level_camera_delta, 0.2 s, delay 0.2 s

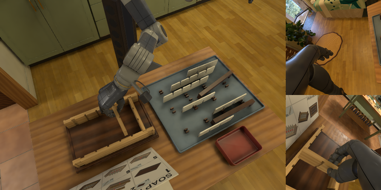R -130 594 286, -1 100 0, -90 -1 -43, 7, tips 14 35 124, 23 57 126, 6 57 126, -10 42 56, -22 42 51. L 393 493 788, 0 100 0, -83 0 55, 96, tips 15 12 123, 21 -106 124, 4 -106 125, -13 -107 122, -28 -104 102. Base. Camera 759, -4 86 51, 100 5 0

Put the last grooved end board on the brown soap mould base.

R406499461499502502493t503521492i498489495m499490495r500500500l501500500 L500500500500500500500 B500500500
